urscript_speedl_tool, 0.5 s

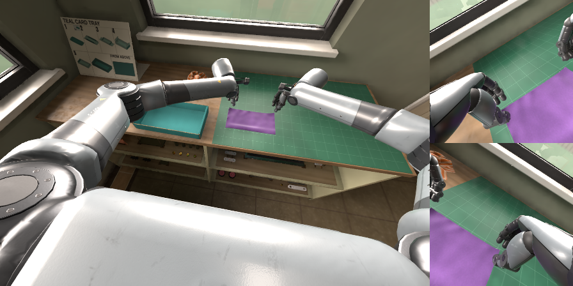R 308 531 516, -17 98 -12, 15 15 98, 23, tips 17 27 124, 25 67 125, 6 66 125, -14 66 122. L 100 531 557, 15 97 -19, -24 -15 -96, 24, tips 17 -27 124, 25 -67 125, 6 -67 124, -14 -67 121. Base. Head 10 60. Camera 1417, 0 87 50, 100 0 0

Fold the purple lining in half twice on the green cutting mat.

speedl(in_tool([0.013, -0.039, 0.029, -0.39, -0.03, -0.15]), a=5) # right
rq_move(225) # right
set_thumb([0.001, 0.004, -0.001]) # right
set_index([0.000, -0.004, -0.001]) # right
set_middle([0.000, -0.005, 0.000]) # right
set_ring([0.000, -0.003, -0.002]) # right
speedl(in_tool([0.020, 0.004, 0.025, 0.31, -0.01, 0.53]), a=5) # left
rq_move(223) # left
set_thumb([0.001, -0.008, -0.003]) # left
set_index([0.000, 0.003, -0.001]) # left
set_middle([0.000, 0.002, 0.000]) # left
set_ring([0.000, 0.005, 0.000]) # left
set_base([0.000, 0.000, 0.000])
set_head([0.00, 0.00])
